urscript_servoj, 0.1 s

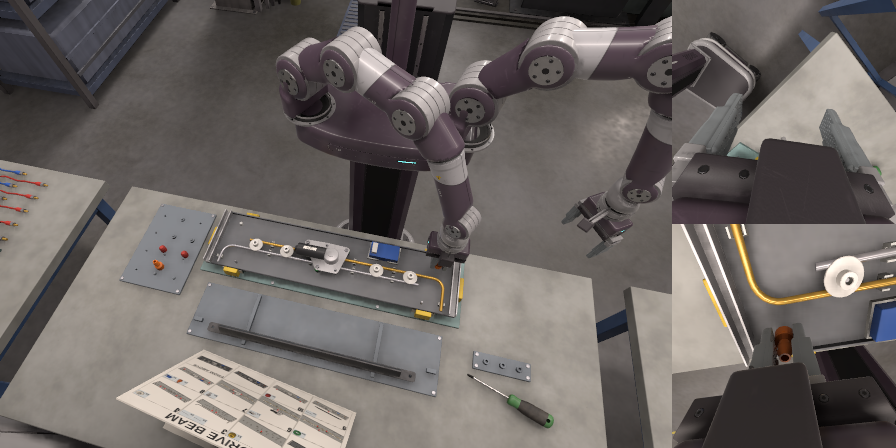R joints -62 56 30 66 -1 29 62, 276 209 71, 0 -1 -100, 0 -100 1, 21. L joints 72 36 22 105 0 17 51, 168 530 161, -1 -1 -100, 84 54 -1, 90. Torso joints 887. Base. Camera 745 62 1015, -48 -14 -87, -23 97 -2
servoj([-1.0747, 0.9851, 0.5168, 1.1460, -0.0087, 0.4981, 1.0830]) # right
rq_move(199) # right
servoj([1.2630, 0.6339, 0.3798, 1.8370, -0.0086, 0.3010, 0.8872]) # left
rq_move(11) # left
set_torso([0.887])
set_base([0.000, 0.000, 0.0000])

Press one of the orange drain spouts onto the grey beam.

servoj([-1.0934, 0.9912, 0.5228, 1.1461, -0.0093, 0.4863, 1.1019]) # right
rq_move(254) # right
